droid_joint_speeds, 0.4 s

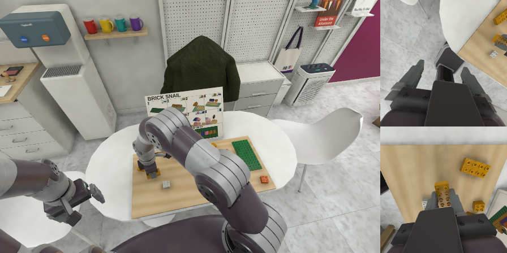R joints -34 46 21 83 1 30 -64, 427 58 64, 0 1 -100, 99 12 0, 31. L joints 20 -5 14 139 0 31 0, 265 264 237, 0 0 -100, 34 -94 0, 94. Torso joints 671. Base. Camera 18 -18 815, 64 -17 -75, -25 -97 0

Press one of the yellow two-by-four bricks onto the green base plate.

[0.54, -0.53, 0.20, 0.58, -0.01, -0.26, 0.42, 0.77, 0.00, 0.00, 0.00, 0.00, 0.00, 0.00, -0.01, 0.00, 0.000, 0.000, 0.000, 0.000]
